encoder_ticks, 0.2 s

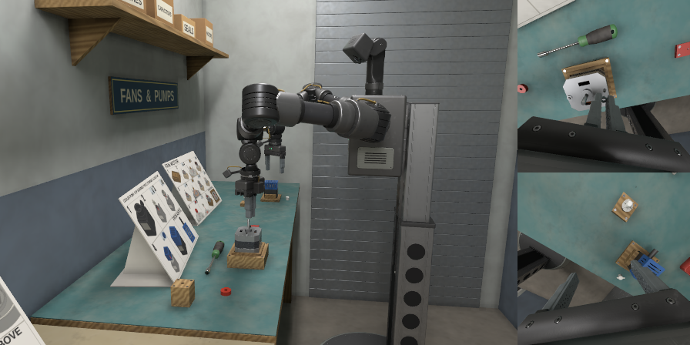R joints 114 50 -127 109 -68 8 94, 483 -391 986, 1 0 -100, 78 -62 1, 94. L joints 103 40 -116 120 -70 0 146, 450 277 953, 0 0 -100, -37 -93 0, 9. Torso joints 776. Base. Camera 144 1563 1344, 21 -96 -19, -98 -21 0
3350,2622,599,3290,1273,2143,3115,94,3223,2505,726,3414,1254,2050,3708,9,776,0,0,2048

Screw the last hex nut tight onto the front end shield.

3351,2622,599,3291,1273,2143,3116,94,3202,2501,721,3407,1262,2027,3705,0,776,0,0,2048
